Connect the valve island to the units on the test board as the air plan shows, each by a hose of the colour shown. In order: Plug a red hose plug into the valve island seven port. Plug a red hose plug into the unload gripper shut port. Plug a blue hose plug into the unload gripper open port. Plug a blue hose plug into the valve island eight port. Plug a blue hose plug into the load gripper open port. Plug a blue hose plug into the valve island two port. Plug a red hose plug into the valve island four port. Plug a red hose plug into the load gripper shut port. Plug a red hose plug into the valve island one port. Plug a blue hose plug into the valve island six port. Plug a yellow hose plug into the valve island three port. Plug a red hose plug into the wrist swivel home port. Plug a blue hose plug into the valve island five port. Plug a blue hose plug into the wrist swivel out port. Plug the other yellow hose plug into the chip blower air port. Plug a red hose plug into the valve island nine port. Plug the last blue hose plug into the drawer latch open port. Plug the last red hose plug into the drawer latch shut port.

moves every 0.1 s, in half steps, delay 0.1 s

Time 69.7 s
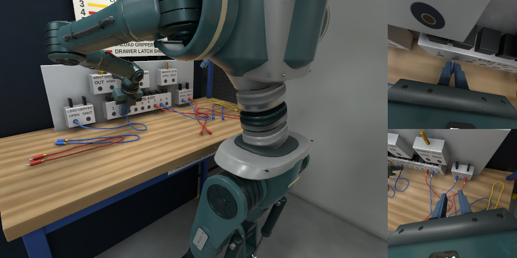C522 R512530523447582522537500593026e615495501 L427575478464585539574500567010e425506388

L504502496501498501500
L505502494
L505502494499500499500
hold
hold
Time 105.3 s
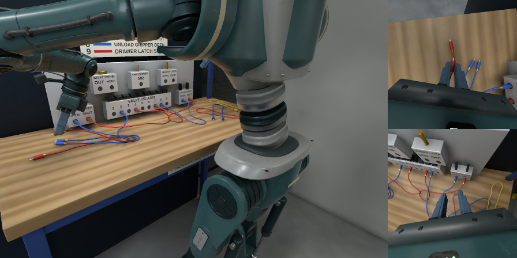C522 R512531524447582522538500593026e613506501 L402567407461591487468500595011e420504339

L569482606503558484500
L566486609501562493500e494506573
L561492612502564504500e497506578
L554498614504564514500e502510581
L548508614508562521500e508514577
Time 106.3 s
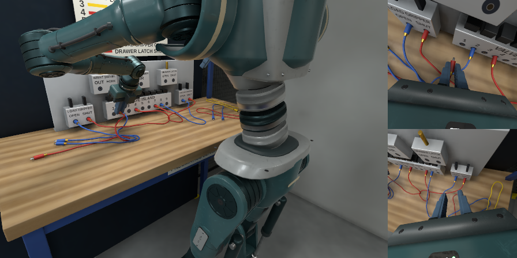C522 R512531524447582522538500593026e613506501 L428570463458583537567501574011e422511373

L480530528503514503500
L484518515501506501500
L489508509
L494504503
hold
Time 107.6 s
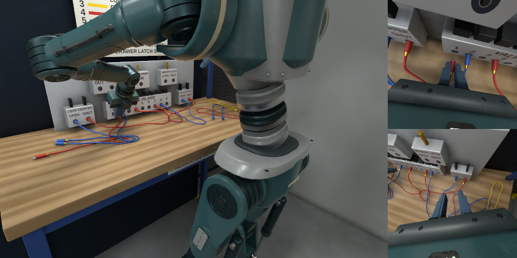C522 R512531524447582522538500593026e613506501 L423575470462582542574500567011e423514375

L491498510
L489498515
L488498513501500501500
L485498513503500503500
L481496515504500504500
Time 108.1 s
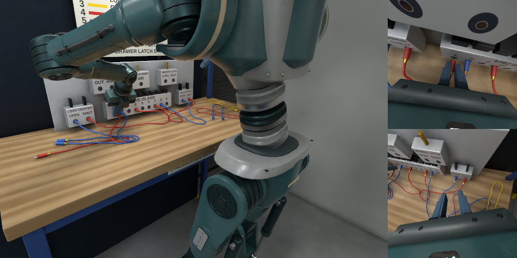C522 R512531524447582522538500593026e613506501 L421575472462582542574500567011e423513377

L475496518
L473494521504500504500e499490510
L473494521e499490510
L479494514e500498503
L489496506503498503500
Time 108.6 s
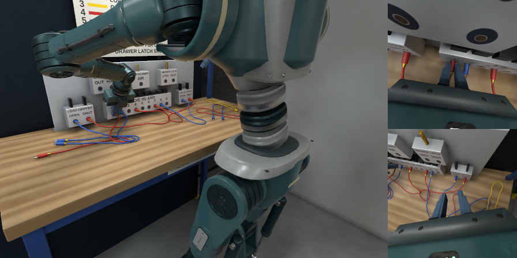C522 R512530524447582522538500593026e613506501 L420575474463583542575500566011e423512379

L499498499501498501500
L500498497
L500498497500500500500
hold
hold
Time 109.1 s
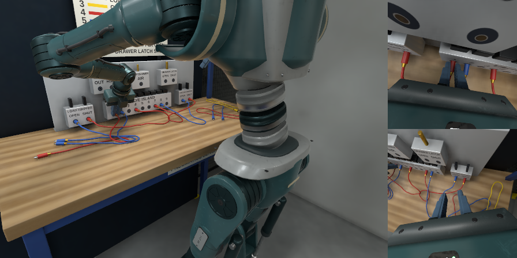C522 R512531524447582522538500593026e613506501 L420575474463583542575499566011e423513378

L500498497499500501515
hold
hold
hold
hold
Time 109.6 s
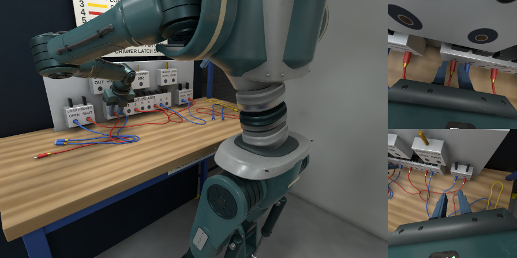C522 R512531524447582522538500593026e613506501 L420575473462583542575500566026e423512378

L504494498500498500500
L507486493500494500500
L510474483499490499500
L511464470496486496500
L505464447491478489500
L495472428486470482500
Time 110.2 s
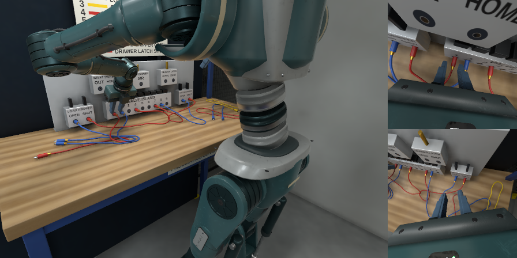C522 R512531524447582522538500593026e613506501 L421571471461583539571500570026e422511376

L481484407482462478500e485480457
L468494393483456477500e485480443
L454498390491454483500e487482428
L443502394496454496500
L430504399501454511500
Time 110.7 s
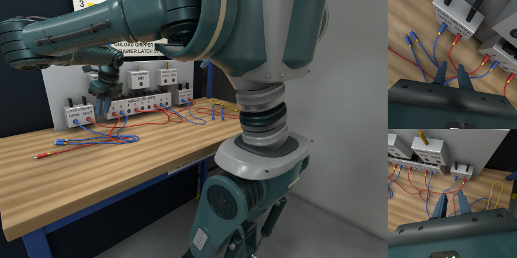C522 R512531524447582522538500593026e613506501 L416566448467593517545500589026e418506362

L423506406503456524500
L428514421503462530500
L438524438503466530500
L454534458501472523500
L472538477499480513500
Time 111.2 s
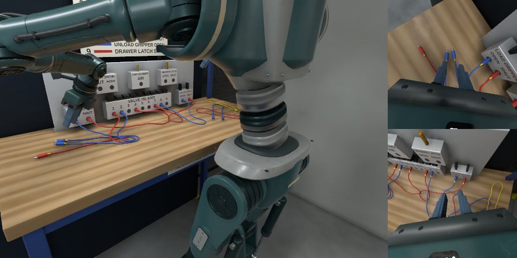C522 R512531524447582522538500593026e613506501 L396569422447585501503500600026e419506347

L485532489497488506500
L494522497499494501500
L497510500
L500504500
L500502500500500500500
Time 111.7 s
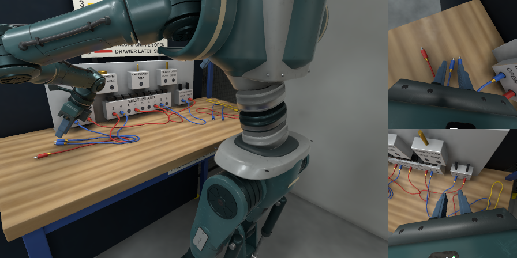C522 R512531524447582522538500593026e613506501 L392576419443582495492501600026e420510349

hold
hold
hold
L499506501e499496504
L496514502e499498504
L493524502501502499500
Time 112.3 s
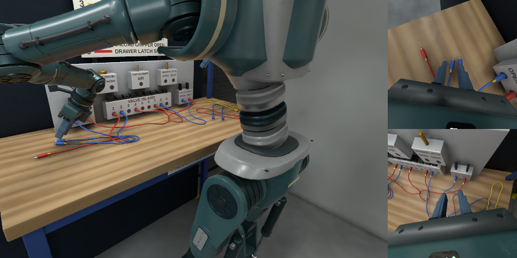C522 R512531524447582522538500593026e613506501 L391577419443582495492501600026e420510349

L493530502
L494528500
L496524499
L496516499
L496518499
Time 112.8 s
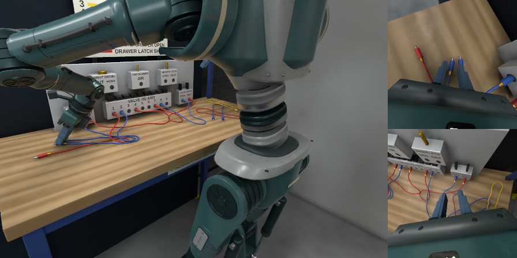C522 R512531524447582522538500593026e613506501 L390583420443582496493499600025e420512350

hold
hold
L497518497497500497475
hold
hold
hold
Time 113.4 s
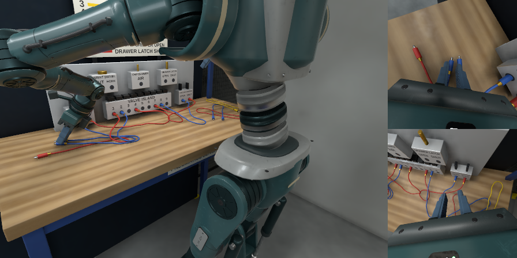C522 R512531524447582522538500593026e613506501 L390583420443582497493499600012e420512350

hold
hold
L499498499500500500500
L500480500501502501500
L503460503503504503500
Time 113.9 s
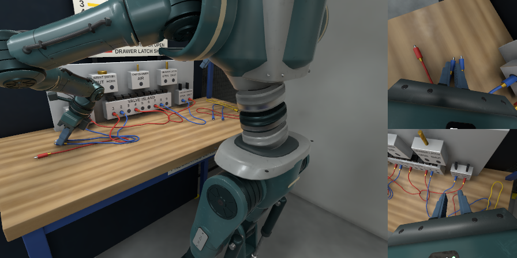C522 R512531524447582522538500593026e613506501 L390584419443582496493500600011e420512350

L507446504501508501500
L515444511500512500500
L525448523500514500500e494478500
L542458540500518500500e494484519
L559474559499520499500e496498540
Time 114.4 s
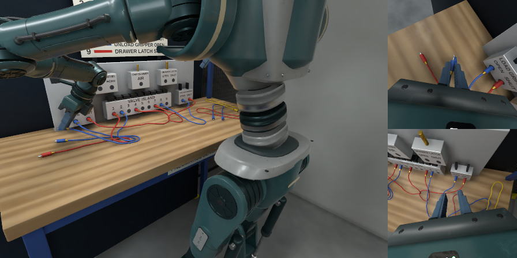C522 R512531524447582522538500593026e613506501 L394570423442581503504499600011e419507347

L573488574499522499500e500512557
L582496585500524500500e503514571
L585500588500526500500e508516577
L585500588500526500500e512516579
L586502589501526499500e518516581
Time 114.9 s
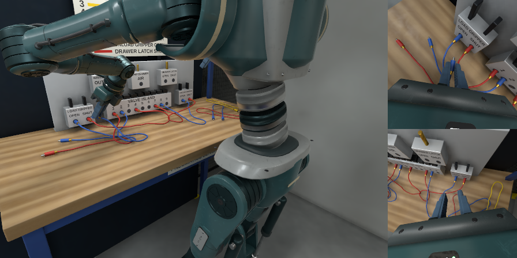C522 R512531524447582522538500593026e613506501 L416567444444582515526500597011e419509363

L586500589501526499500e524514584
L586500589500526500500e530512586
L586500589500526500500e534508585
L586500589500526500500e539508582
L586500589500526500500e545506579
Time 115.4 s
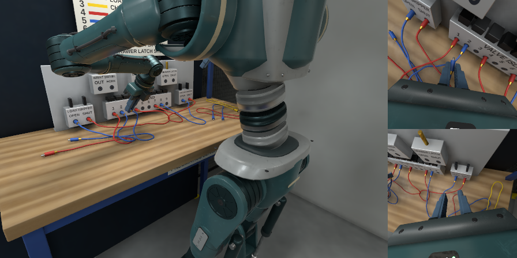C522 R512531524447582522538500593026e613506501 L439567468449582528548500588011e426513386

L583502587501526499500e549504574
L575506584501526499500e550504567
L557514577501524499500e545506554
L533524568500522500500
L508530553500520500500
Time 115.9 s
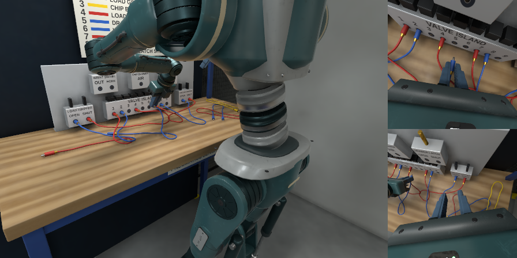C522 R512531524447582522538500593026e613506501 L459569490457582538567500574011e439514405

L489532539501514499500
L480526525501510499500
L484516515
L490508508
L496502504
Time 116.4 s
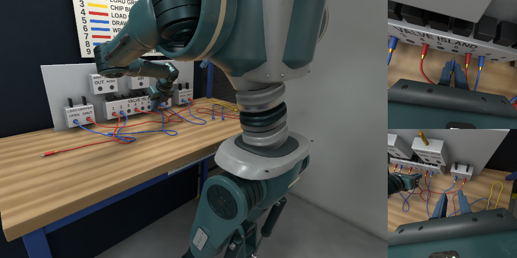C522 R512531524447582522538500593026e613506501 L457575498462582542574500567011e444516409

hold
hold
L496498502499500499500
L493494502497500497500
L492496506
L489498509
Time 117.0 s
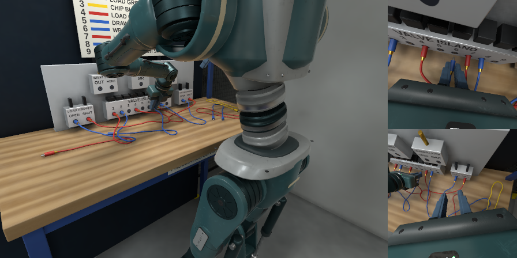C522 R512531524447582522538500593026e613506501 L456575499462583542574500567011e444516409

L488500513
L488500513
L489500509
L491500510
L491500510
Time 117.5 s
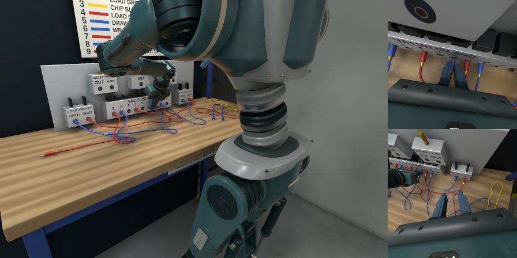C522 R512531524447582522538500593026e613506501 L454575501463583541574500567011e445516410

L488500510
L488500510
L488500510
hold
hold
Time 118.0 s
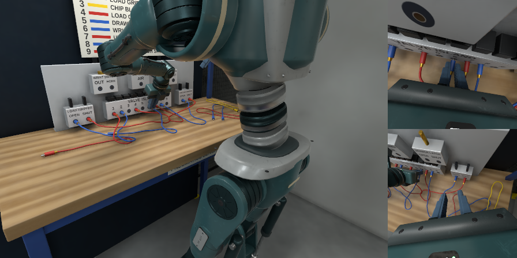C522 R512531524447582522538500593026e613506501 L454575502463584540574500567011e445516411

L499502501500500500500
hold
hold
hold
L500500500500500500500
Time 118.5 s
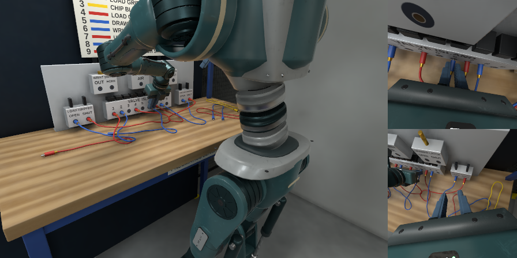C522 R512531524447582522538500593026e613506501 L454575502463584540574500567011e445516411

hold
hold
hold
L500500500500500500510
L500500500500500500507
